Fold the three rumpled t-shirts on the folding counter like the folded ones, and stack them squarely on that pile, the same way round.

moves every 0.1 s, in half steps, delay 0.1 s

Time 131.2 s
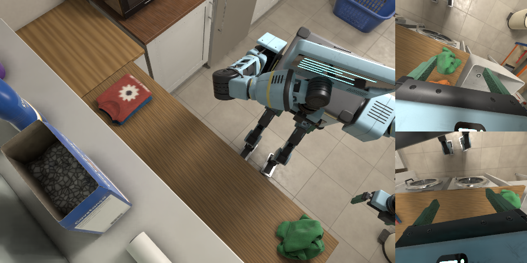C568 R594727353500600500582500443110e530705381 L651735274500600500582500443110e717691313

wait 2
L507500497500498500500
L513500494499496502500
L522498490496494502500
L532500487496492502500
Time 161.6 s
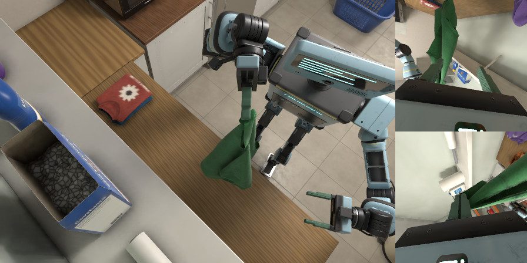C568 R531640314494526404520595525002e521687411 L594726277403508524476500403080e693776292

hold
hold
hold
hold
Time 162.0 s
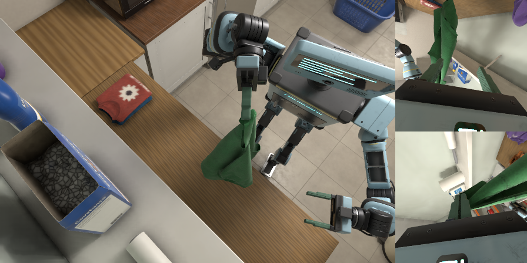C568 R531640314494526404520595525002e521687411 L594726277403508524476500403080e693776292

hold
hold
hold
hold
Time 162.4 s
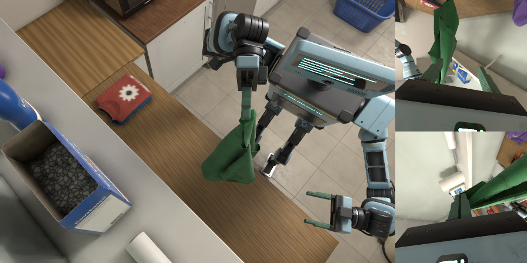C568 R531640314494526404520595525002e521687411 L594726277403508524476500403080e693776292

hold
hold
hold
hold
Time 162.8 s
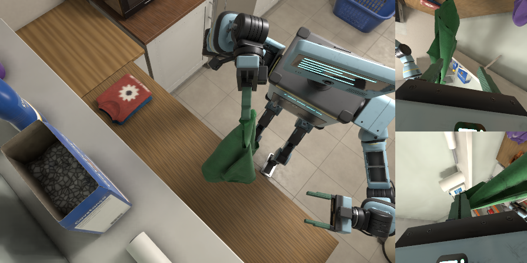C568 R531640314494526404520595525002e521687411 L594726277403508524476500403080e693776292

hold
hold
hold
hold
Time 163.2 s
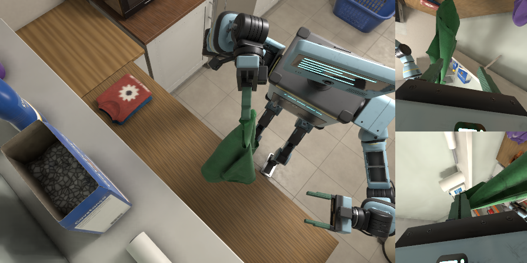C568 R531640314494526404520595525002e521687411 L594726277403508524476500403080e693776292

hold
hold
R507500500499494502500 L503502502501502498500
R516502501497486501500 L505504503499504497503
R524504503495478497500 L507504504498504499500
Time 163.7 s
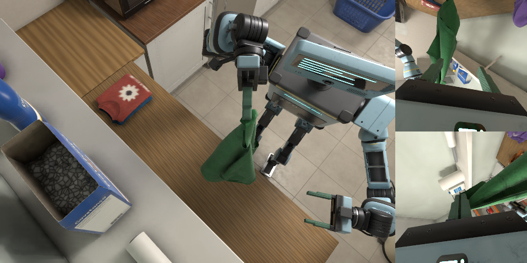C568 R532640314497526403518595525002e521688411 L594726277403509525475500403080e693776292

R530504505492472495500 L508506505498506499496
R535502505490470496500 L509508508499508497500
R537502504490468496500 L510508506499508497500
R536504506493468496500 L510508506499506497500
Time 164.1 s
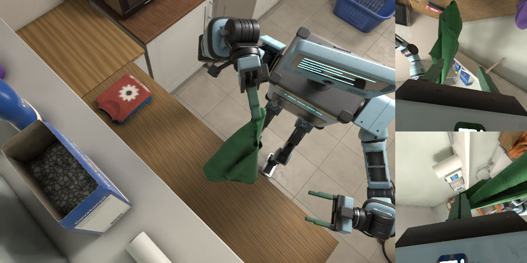C568 R539640315517520404516596523002e517693410 L596727279405511529471500404077e694777292

R535504505493468496500 L510510506498506496497
R535504508490468496500 L510508506498508496500
R535504508490470496500 L510508506499508497500
R535502508492470495500e492524486 L508508505499506497500
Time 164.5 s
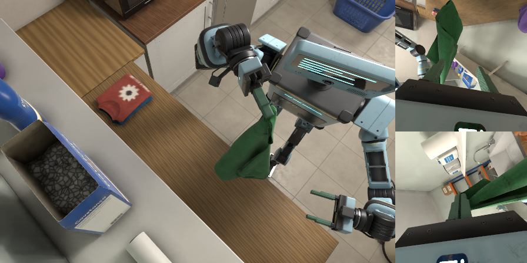C568 R546641317540514409514597521002e514699407 L598729280407513534466500406074e694777292

R538502507492468495500 L510508506499506497500e509496501
R535504508490468496500 L510508506499506497500
R534502509492468497500 L508508505498506496497
R532504508493470496500 L508510505498508496500
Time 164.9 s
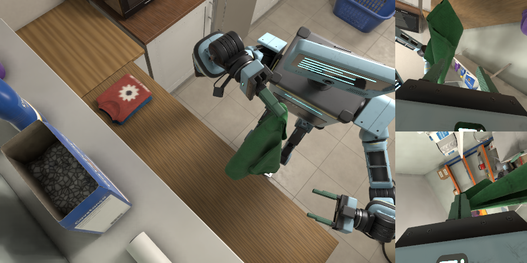C568 R554642319560507420513598518002e513704403 L600731281409515538462500408074e696776292

R534502509492470495500 L510508506498508499500
R534504509490470496500 L509508508498506499500
R531504510490468496500 L509508508499506497497
R533504511490468496500 L510508506499506497500
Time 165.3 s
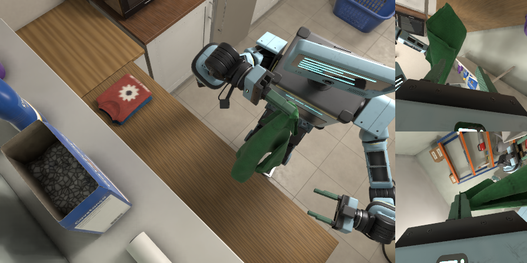C568 R561643321576500435512598515002e514709396 L602733283411517542457499410068e696777293

R533504511493470496500 L510510506499508497500
R533504511493470496500 L510508506499508497500
R532502513490468496500 L510508506498506496500
R531504510490468496500e522510469 L510508506498506496500
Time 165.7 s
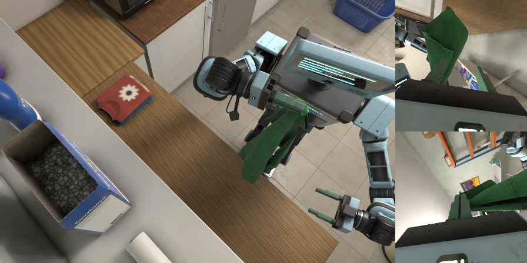C568 R568644324589494455512599512002e517713388 L604735284414519547452500412068e696777293

R530504512492470495500 L510508506499508497496e503498499
R529504513492470495500 L508508505499508497500
R528510508493470496500 L508512505499506497500
R533498516490468496500 L511500505497506498500
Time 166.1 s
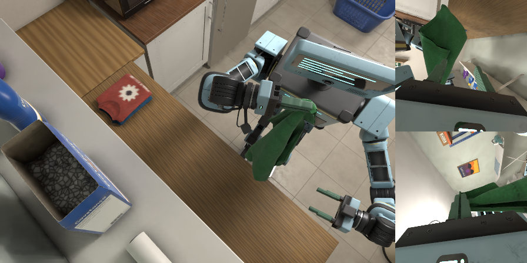C568 R574645326597488477514599508002e522716381 L606737286417522551448500415064e697777293

R529504513492468497500 L512508507499506497500
R528504512492470497500 L510508506499506497500
R528504512492470495500 L510510506499508497497
R528504512492470495500e550502465 L510508506498508496500
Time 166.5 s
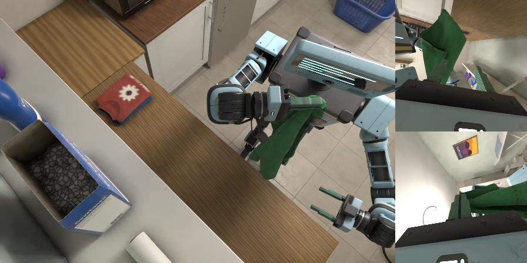C568 R580645329599485500515599505002e531716375 L608738287420524554444500417064e698776293

R526504511493470496500 L508508505498506496500
R522504509494476499500 L507506504498504499500
R516502508494482499500 L507506504500504500500
hold
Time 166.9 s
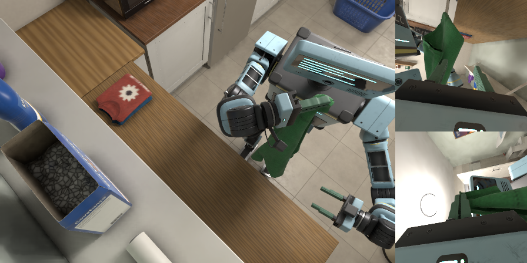C568 R585646331597483520516599503002e540715369 L610740288422526558440500420061e698776293

L500500500501500498503
R499500502
L500500500500500500496
hold
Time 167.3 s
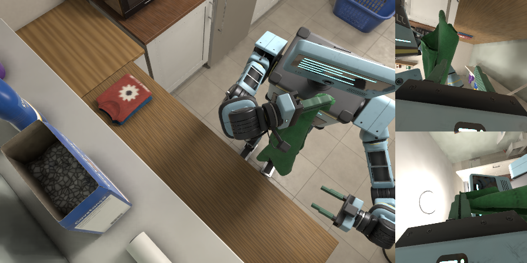C568 R586646332596483523517599503002e542714369 L610740288423526558440501420063e698776293

L500500500
hold
hold
hold
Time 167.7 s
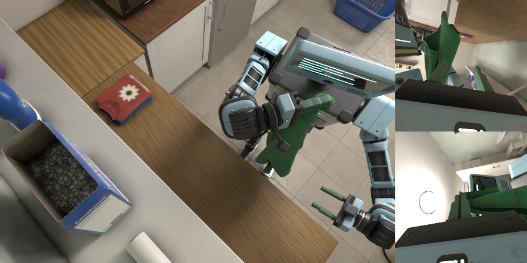C568 R586646332596483523517599503002e542715369 L610740288423526558440501420060e698776293

hold
hold
hold
hold
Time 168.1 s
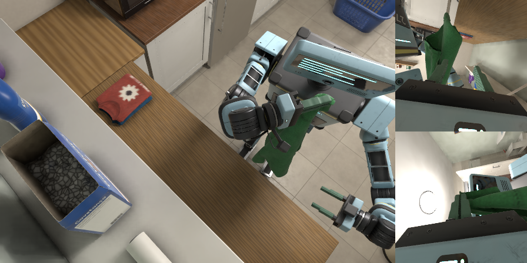C568 R586646332596483523517599503002e542715369 L610740288423526558440501420060e698776293

B502497499
B506492496
B510486494
B514481491
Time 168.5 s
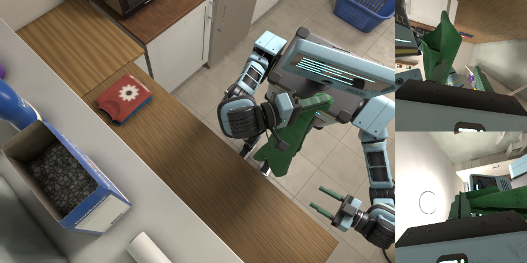C568 R584646332596483522516599503002e540715369 L608740288423526559439501420060e696776292

B518476489
B521472487
B524468486
B526466484
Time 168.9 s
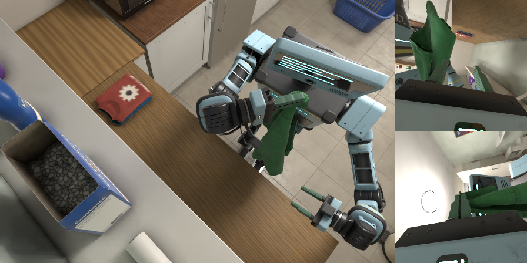C568 R567646334597483519517599502002e526715372 L589740289425526561437501423060e680776290

B527464484
B527464483
B526464483
B526464483
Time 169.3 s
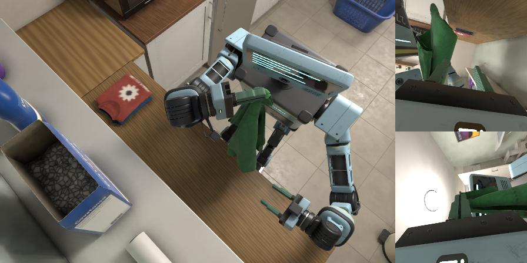C568 R543646337598483514517599501002e505715377 L563740291429526565433501426060e654776288

B525466485
R500500500 B523469486
B521472488
B518477489
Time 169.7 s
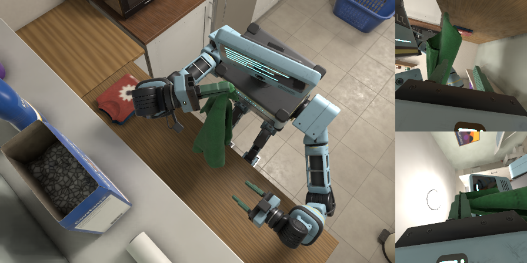C568 R521646341598483509517599501002e485715382 L540740294432526568430501429060e630776287

B514482491
B509487494
B505492497
hold
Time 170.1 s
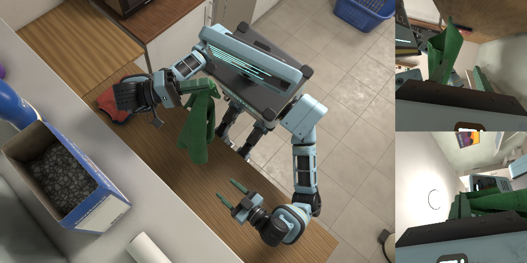C568 R511647343598483507517599500002e474715386 L528740296433526570428501431060e616776287

hold
hold
hold
hold
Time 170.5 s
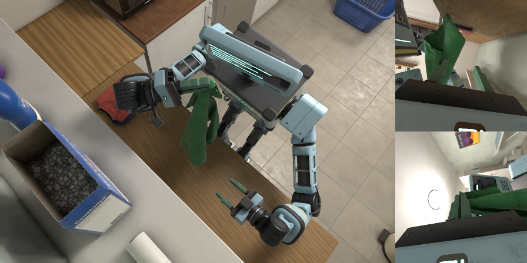C568 R511646343598483507517599500002e473715387 L528740296433526570428501431060e615776287

hold
hold
hold
hold
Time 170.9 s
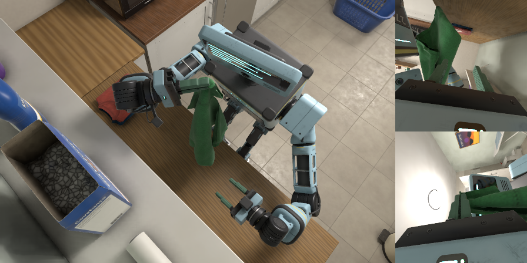C568 R511646343598483507517599500002e473715387 L528740296433526570428501431060e615776287

hold
hold
hold
hold
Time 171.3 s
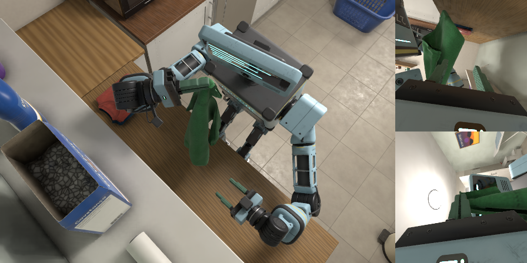C568 R511646343598483507517599500002e473715387 L528740296433526570428501431060e615776287

hold
hold
hold
hold
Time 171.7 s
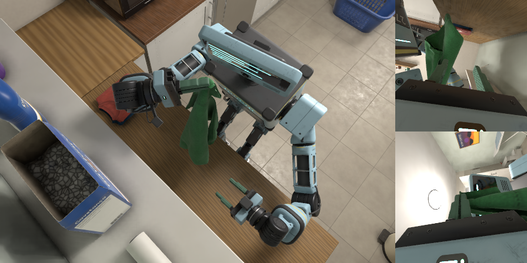C568 R511646343598483507517599500002e473715387 L528740296433526570428501431060e615776287

hold
hold
hold
hold
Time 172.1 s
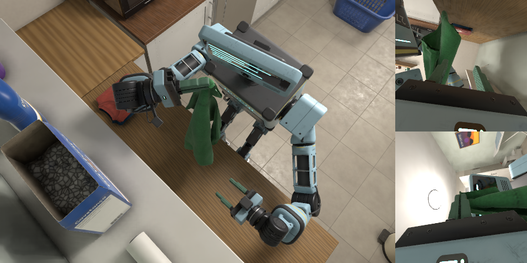C568 R511646343598483507517599500002e473715387 L528740296433526570428501431060e615776287

hold
hold
hold
hold
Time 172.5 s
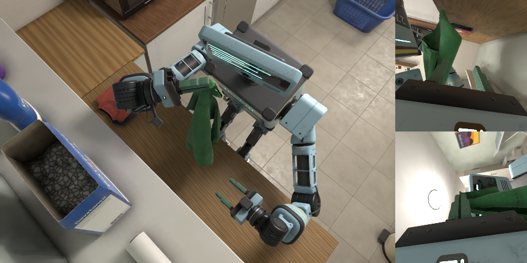C568 R511646343598483507517599500002e473715387 L528740296433526570428501431060e615776287

hold
hold
hold
hold
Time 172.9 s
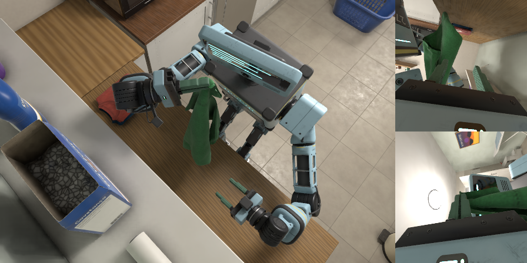C568 R511646343598483507517599500002e473715387 L528740296433526570428501431060e615776287

hold
hold
hold
hold
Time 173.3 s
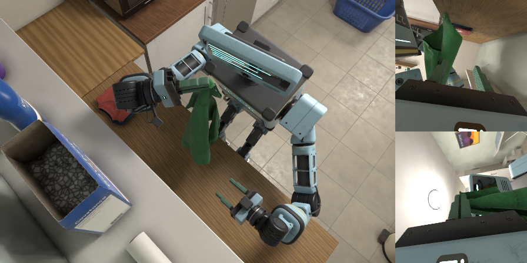C568 R511646343598483507517599500002e473715387 L528740296433526570428501431060e615776287

hold
hold
hold
hold
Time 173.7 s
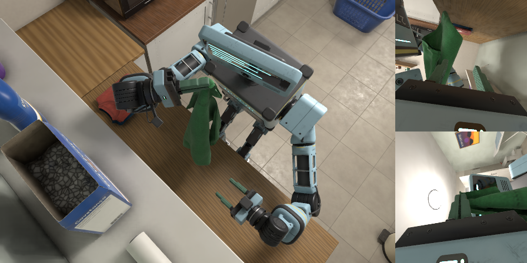C568 R511646343598483507517599500002e473715387 L528740296433526570428501431060e615776287

hold
hold
hold
hold
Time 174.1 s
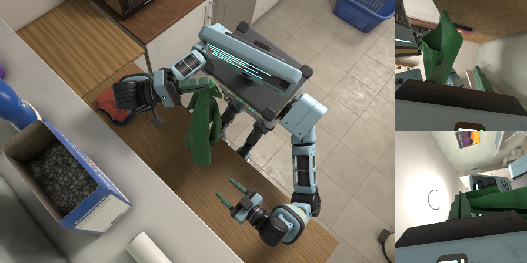C568 R511646343598483507517599500002e473715387 L528740296433526570428501431060e615776287

hold
hold
hold
hold
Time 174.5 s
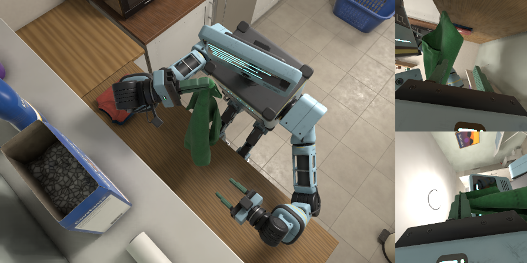C568 R511646343598483507517599500002e473715387 L528740296433526570428501431060e615776287

hold
hold
hold
hold
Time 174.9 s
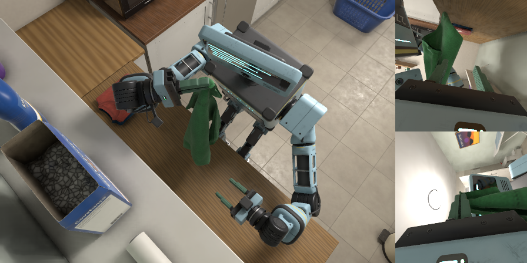C568 R511646343598483507517599500002e473715387 L528740296433526570428501431060e615776287

hold
hold
hold
hold
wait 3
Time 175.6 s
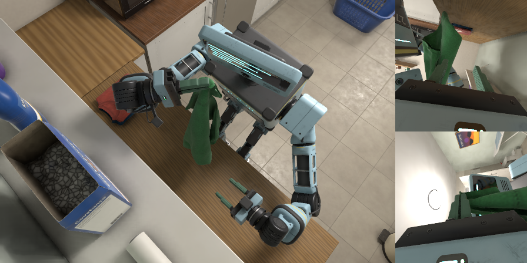C568 R511646343598483507517599500002e473715387 L528740296433526570428501431060e615776287

hold
hold
hold
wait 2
L498498511500506500500
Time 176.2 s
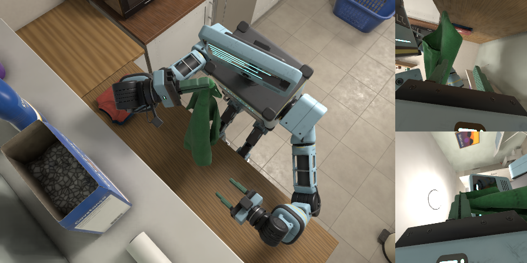C568 R511646343598483507517599500002e473715387 L528740296433526570428501431060e615776287

L496494526502514501503
L495492542502522501500
L493490552502528501493
L494490555502532501500
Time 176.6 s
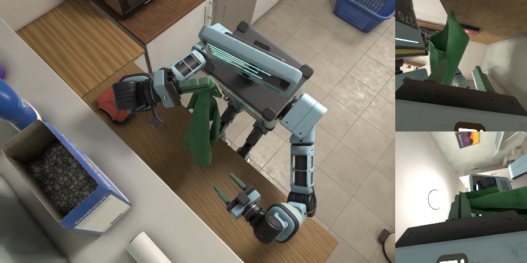C568 R511646343598483507517599500002e473715387 L527739303442525577420501440060e611777287

L494492555503532502500
L494494555503532502500
L496496556502532501497
L496498556502530501507
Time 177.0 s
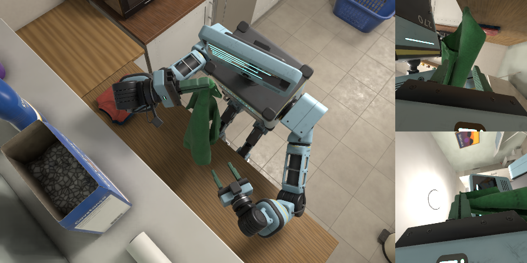C568 R511646343598483507517599500002e473715387 L526737315462523590408501461053e600777287

L496500556502528501500
L496500556503526502500
L496500556502522501500
L494504555
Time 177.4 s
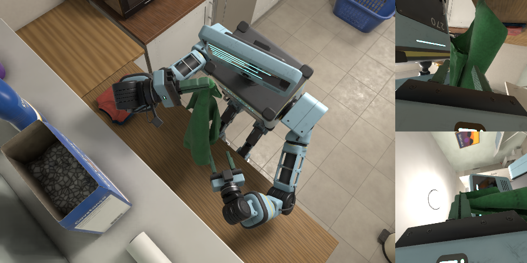C568 R511646343598483507517599500002e473715387 L524737327481521596402500480053e590778290

L492506554500504500500e490512508
L492512554
L493514552
L494512543
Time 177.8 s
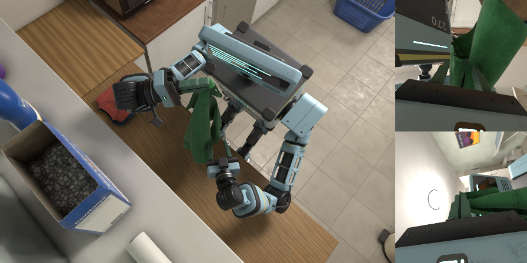C568 R511646343598483507517599500002e473715387 L523739339484521596401500484053e586780292

L496508533
L497506517
L500502504
hold
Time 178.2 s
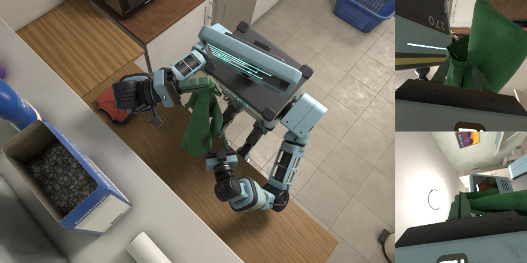C568 R511646343598483507517599500002e473715387 L522740345484521596401500484053e585783294

hold
L500500500
hold
hold
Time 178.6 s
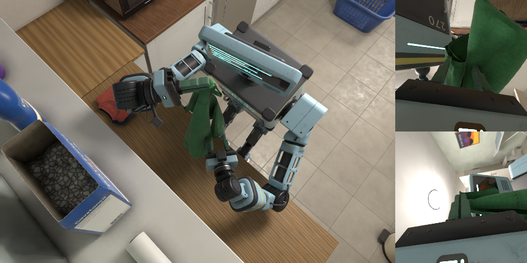C568 R511646343598483507517599500002e473715387 L522740345484521596401500484053e585783294

hold
L500500500500500500497
L500500500500500500509
hold
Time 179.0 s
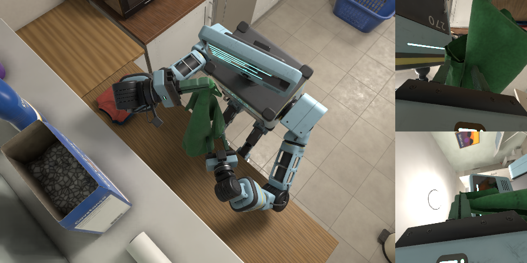C568 R511646343598483507517599500002e473715387 L522740345484521596401500484050e585783294

hold
hold
hold
hold
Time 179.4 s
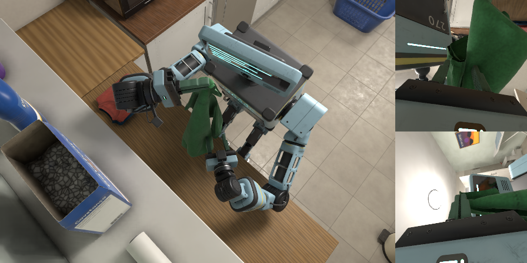C568 R511646343598483507517599500002e473715387 L522740345484521596401500484052e585783294

hold
hold
hold
hold
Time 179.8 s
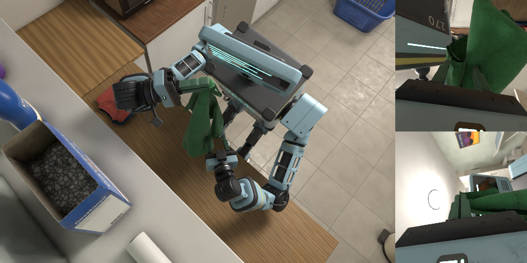C568 R511646343598483507517599500002e473715387 L522740345484521596401500484052e585783294

hold
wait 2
L503500502500500500494
L504498505500500500486
L507498507
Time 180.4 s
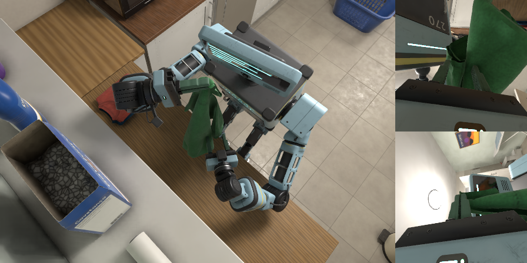C568 R511646343598483507517599500002e473715387 L522740345484521596401500484044e585783294

L508500510
L505502510
L503502514
L500502514
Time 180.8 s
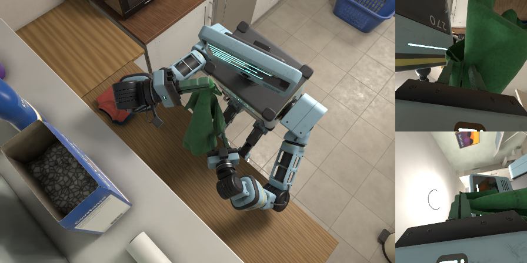C568 R511646343598483507517599500002e473715387 L523740347484521596401500484038e586784294

L496502514
L494502513
L496502510
L499502506
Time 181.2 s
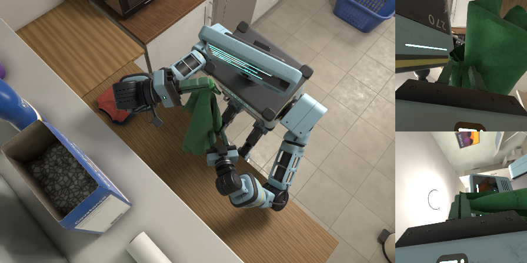C568 R511646343598483507517599500002e473715387 L523741350484521596401500484038e585785295

hold
L500500500
hold
hold
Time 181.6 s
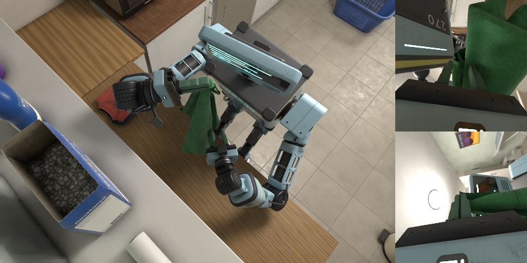C568 R511646343598483507517599500002e473715387 L523741350484521596401500484038e585785295

hold
hold
hold
hold
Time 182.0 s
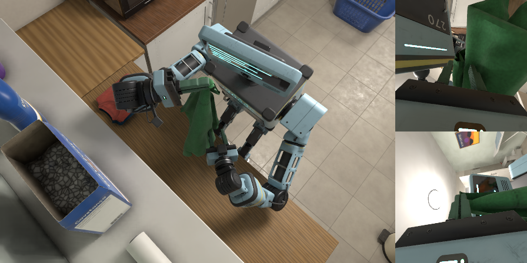C568 R511646343598483507517599500002e473715387 L523741350484521596401500484038e585785295

hold
hold
hold
hold
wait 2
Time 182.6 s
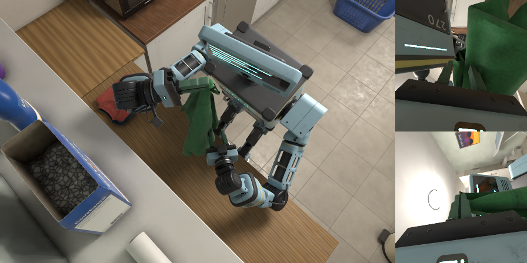C568 R511646343598483507517599500002e473715387 L523741350484521596401500484038e585785295

hold
hold
hold
hold
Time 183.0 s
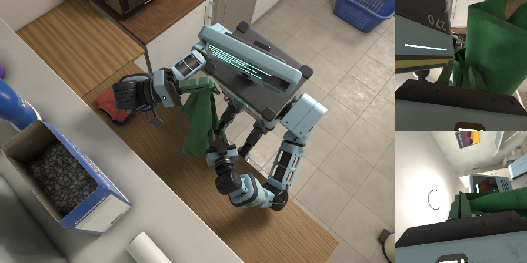C568 R511646343598483507517599500002e473715387 L523741350484521596401500484038e585785295

hold
hold
hold
hold
